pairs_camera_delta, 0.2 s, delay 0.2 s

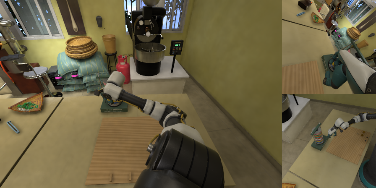R -205 49 748, 0 77 63, -74 -42 52, 15, tips 17 26 106, 17 68 108, 6 43 74, -10 40 66, -21 39 59. Base. Head -62 38. Camera 748, 0 -78 -63

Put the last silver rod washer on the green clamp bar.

position x=+12 y=+100 z=-7 rotation rx=-0.4 ry=-14.1 rz=-11.0 grip=+1 index index_x=+0 index_y=+1 index_z=+0 middle middle_x=+0 middle_y=+0 middle_z=-1 ring ring_x=+0 ring_y=+0 ring_z=+0 little little_x=+0 little_y=+0 little_z=+0 | base forward=+0 left=+0 turn_left=+0.0 | head pan=+0.1 tilt=-0.1
